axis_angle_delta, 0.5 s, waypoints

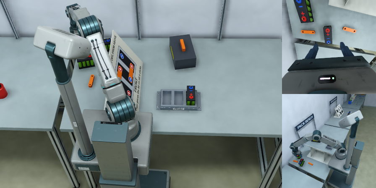R 592 306 193, 0 0 -100, -95 -30 0, 75. Base. Camera -894 -258 1660, 61 10 -79, 10 -99 -5

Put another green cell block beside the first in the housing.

position: 0.3 0.0 -6.7; rotation: -0.03 0.02 -1.00 1.5
base: 0.0 0.0 0.0
